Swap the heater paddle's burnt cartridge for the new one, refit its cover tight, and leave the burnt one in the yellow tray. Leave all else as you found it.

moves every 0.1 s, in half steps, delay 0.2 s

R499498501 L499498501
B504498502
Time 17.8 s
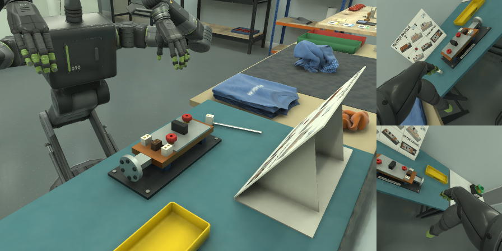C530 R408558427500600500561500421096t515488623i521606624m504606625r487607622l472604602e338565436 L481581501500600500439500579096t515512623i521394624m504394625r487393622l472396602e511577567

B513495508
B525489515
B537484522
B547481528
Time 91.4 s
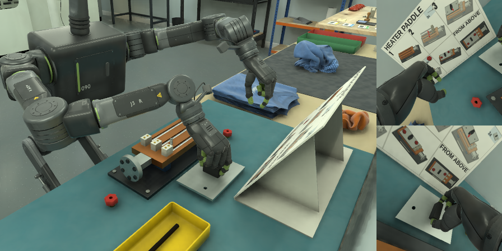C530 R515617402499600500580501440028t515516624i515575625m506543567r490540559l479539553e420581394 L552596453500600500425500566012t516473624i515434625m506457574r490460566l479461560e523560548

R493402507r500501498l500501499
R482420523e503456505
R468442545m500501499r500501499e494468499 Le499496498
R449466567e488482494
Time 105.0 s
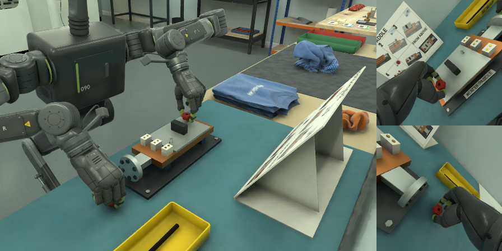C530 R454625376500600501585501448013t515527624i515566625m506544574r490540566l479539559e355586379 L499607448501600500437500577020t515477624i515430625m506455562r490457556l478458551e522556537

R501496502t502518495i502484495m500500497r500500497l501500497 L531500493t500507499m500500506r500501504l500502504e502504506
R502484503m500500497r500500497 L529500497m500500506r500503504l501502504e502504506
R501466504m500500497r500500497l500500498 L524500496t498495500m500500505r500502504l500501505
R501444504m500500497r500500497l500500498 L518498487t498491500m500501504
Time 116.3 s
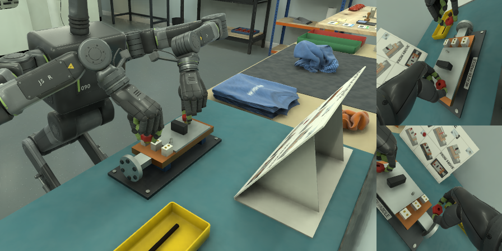C530 R473596401500600500595500470012t516528624i516565625m506545563r490543556l478542551e381575378 L498608449500600500489500599012t520471624i515434625m507456569r490460561l479460556e524562547

L494496502500524500500t492479493m500500497r500499497l500499498
L497498502500496500500
Lt491479493m500500497l500499498
hold
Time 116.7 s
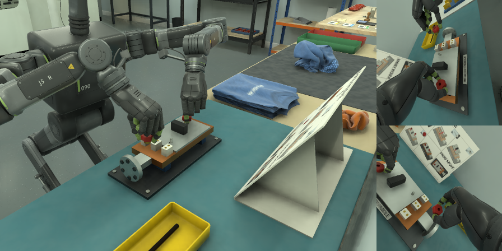C530 R473596401500600500595500470012t516528624i516565625m506545563r490543556l478542551e381575378 L498608449500600499509501600012t522471624i515434625m507456566r490460558l479460553e524564548

L497498500t491479493m500499498r500499499l500499498
hold
R502498506 Lt494485496i503517495
R513498522 L498498501t498495499i501505499m500501500l500500501
R529498541 L498500501t500501500i500499500m500501501r500501501l500501501
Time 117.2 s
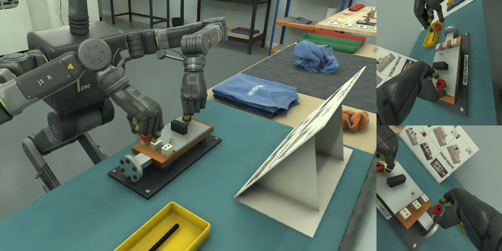C530 R473596401500600500595500470012t516528624i516565625m506545563r490543556l478542551e382575378 L498608449500600499503501600013t520472624i515434625m507455563r490458556l478458551e524564548

R545496561 Li500498500
R552498571 Lt499502500i500498500
R547508564 Lt499502500i500498500
R536522548 L500492500t498505500i500495500m500500502r500500502l501500502
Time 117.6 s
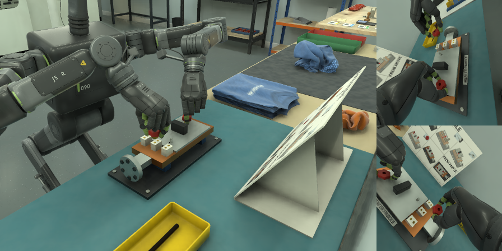C530 R480596410500600500595500470012t516528624i516565625m506545563r490543556l478542551e394574381 L498608449500600499504501600015t521474624i515432625m507456564r490459557l478459552e524564548

R517534525 L498468501t496505500m500501506r500502503
R503534508e503514500 L501442504t496504500i500498500m500500506r500501505l501501505
R497520500e496506498 L514430524m499500506
L529434545t498500500m499500505l500500503
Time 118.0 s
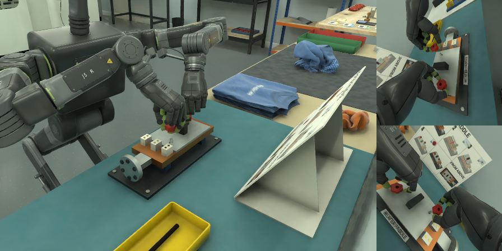C530 R487602418499600500595500470012t516528624i516565625m506545563r490543556l478542551e400576383 L499604449500600499504501600022t518478625i514427625m507457568r491460560l479459553e524562548

L546452566m500500502r500500502l500500502
L552470571t499500500m500500502r500500502l500501502e490504570
L546482558m500500502l500501502
L531486542502500499500r500500502
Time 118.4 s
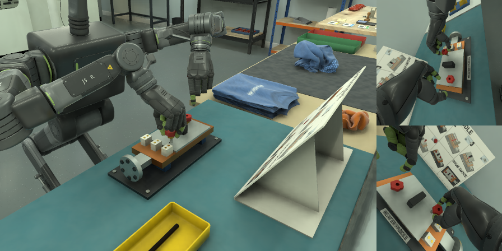C530 R487603418500600500595500470012t516528624i516565625m506545563r490543556l478542551e400576383 L506593459500600499504501600022t516479625i515427625m506457572r491461563l479460558e522561560

L514494520
R497498500 L502496506r500499501
hold
hold
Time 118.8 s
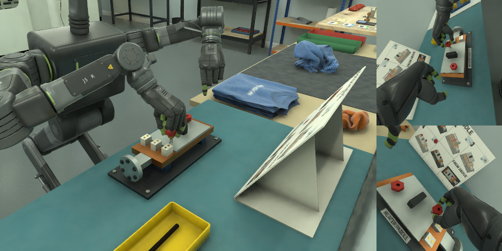C530 R487604418500600500595500470012t516528624i516565625m506545563r490543556l478542551e400576383 L512591466500600500504500600022t515479625i515427625m506457574r491460565l478461559e521562566

hold
hold
R497498500
L496498498
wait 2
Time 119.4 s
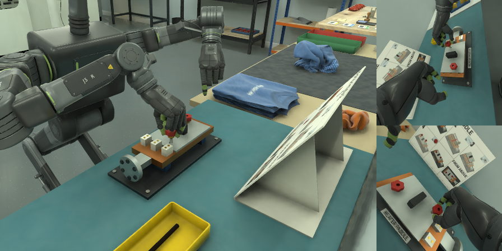C530 R487604418500600500595500470012t516528624i516565625m506545563r490543556l478542551e400576383 L512591466500600500504500600022t515479625i515427625m506457574r491460566l478461559e521562565

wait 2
R496500501
R497502502
R497504502
R497506502
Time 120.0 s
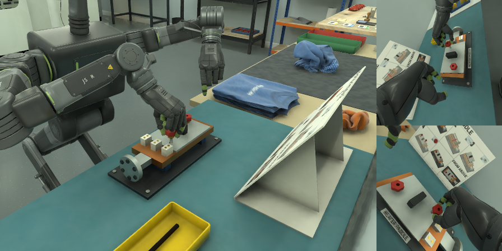C530 R487604418500600500595500470012t516528624i516565625m506545563r490543556l478542551e400576382 L512591466500600500504500600022t515479625i515427625m506457574r491460566l478461559e521562565

R497508500
R498508497
R498512497
R497516500
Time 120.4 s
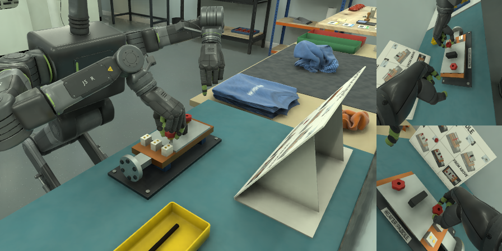C530 R487605419500600500595500470012t516528624i516565625m506545563r490543556l478542551e399577382 L511591466500600500504500600022t515479625i515427625m506457574r491460566l478461559e521562565

R499498498t501516496i502484495
hold
hold
hold
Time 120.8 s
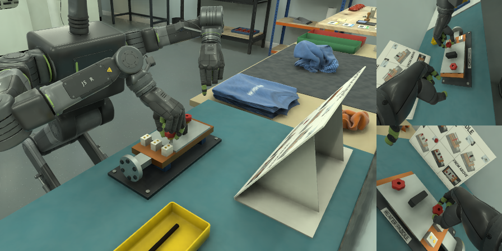C530 R487605418500600500595500470012t516528624i516565625m506545563r490543556l478542551e400577382 L512591466500600500504500600022t515479625i515427625m506457574r491460566l478461559e521562565

hold
hold
hold
R497500500
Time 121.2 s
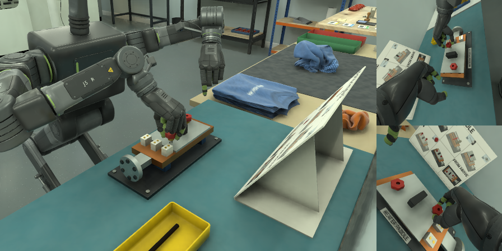C530 R487605418500600500595500470012t516528624i516565625m506545563r490543556l478542551e400577382 L512591466500600500504500600022t515479625i515427625m506457574r491460566l478461559e521562565

R497504500
R497508500
R497508500
hold
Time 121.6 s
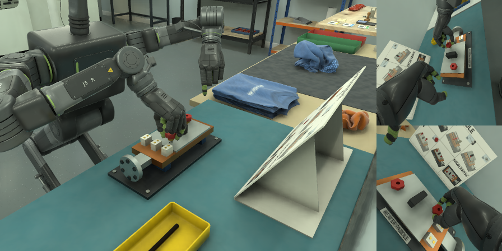C530 R487606418500600500595500470012t516528624i516565625m506545563r490543556l478542551e399578382 L512591466500600500504500600022t515479625i515427625m506457574r491460566l478461559e521562565

hold
R496498501
R497498502t500507498i500492498
R497496507t500499500i500499500
Ri500501500
